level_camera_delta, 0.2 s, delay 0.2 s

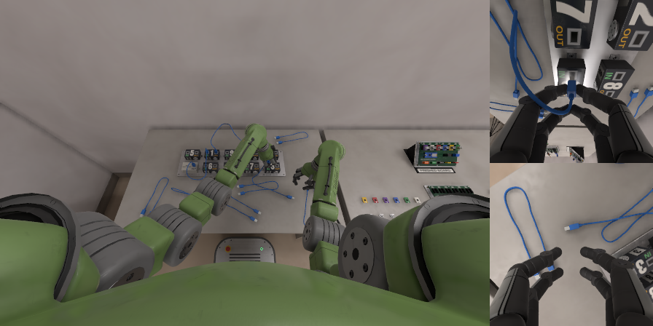R 281 751 313, -16 98 -9, -85 -9 52, 27, tips 19 -22 146, 18 22 146, -18 21 146, -18 -21 147. L 142 753 436, 39 92 0, -1 0 100, 6, tips 19 11 145, 18 -11 146, -18 -4 147, -18 5 146. Base. Head 0 60. Camera 848, 0 87 49, 100 0 0

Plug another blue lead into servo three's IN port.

R500500500500500500499t500500500i500500500m500500500r500500500 L500504500498503501494t500471482i500541470m500543465r500458466 B500500500 E499500
